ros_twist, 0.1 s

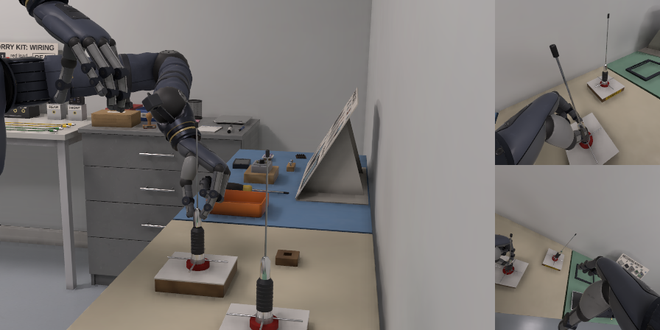R 509 -60 348, 0 0 -100, 100 0 0, 96, tips 15 -12 123, 21 106 124, 4 106 125, -13 107 122, -28 104 102. L 565 142 132, 6 -43 -90, -99 -14 0, 3, tips 16 -32 124, 16 -56 126, 6 -44 68, -10 -40 60, -21 -40 54. Camera 1082 -709 450, -43 87 -23, 89 45 1

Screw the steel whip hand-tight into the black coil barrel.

right_twist: {linear: {x: 0.000, y: 0.001, z: 0.000}, angular: {x: 0.00, y: 0.00, z: 0.00}}
right_gripper: {position: 0.096}
right_thumb: {thumb_x: 0.000, thumb_y: 0.000, thumb_z: 0.000}
right_index: {index_x: 0.000, index_y: 0.000, index_z: 0.000}
right_middle: {middle_x: 0.000, middle_y: 0.000, middle_z: 0.000}
right_ring: {ring_x: 0.000, ring_y: 0.000, ring_z: 0.000}
right_little: {little_x: 0.000, little_y: 0.000, little_z: 0.000}
left_twist: {linear: {x: 0.004, y: 0.002, z: -0.005}, angular: {x: -0.04, y: 0.08, z: -1.07}}
left_gripper: {position: 0.000}
left_thumb: {thumb_x: 0.000, thumb_y: 0.000, thumb_z: 0.000}
left_index: {index_x: 0.000, index_y: 0.000, index_z: 0.000}
left_middle: {middle_x: 0.000, middle_y: -0.001, middle_z: -0.018}
left_ring: {ring_x: 0.001, ring_y: -0.008, ring_z: -0.014}
left_little: {little_x: -0.008, little_y: 0.001, little_z: -0.019}
